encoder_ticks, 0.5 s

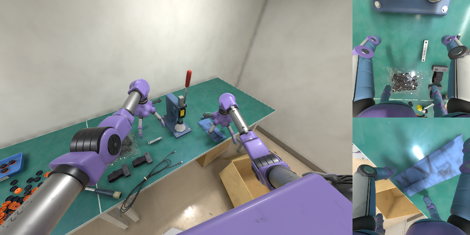R joints 24 29 75 73 -125 106, 590 -503 56, -1 2 -100, 36 -93 -2, 112, tips 0 -64 179, 146 0 157, 0 67 179, -145 0 157. L joints 68 -23 17 25 -105 115, 736 -40 148, 0 0 -100, -49 -87 0, 195, tips 0 110 179, 110 0 179, 0 -110 179, -110 0 179. Camera 98 -27 784, 68 -23 -69, -32 -95 0
2317,2382,2896,2873,622,3252,112,0,-64,179,146,0,157,0,67,179,-145,0,157,2825,1786,2238,2329,855,3362,195,0,110,179,110,0,179,0,-110,179,-110,0,179

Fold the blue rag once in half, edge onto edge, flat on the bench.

2371,2375,2832,2839,634,2964,110,0,-65,179,146,0,157,0,65,179,-146,0,157,2825,1786,2239,2329,855,3362,195,0,110,179,110,0,179,0,-110,179,-110,0,179
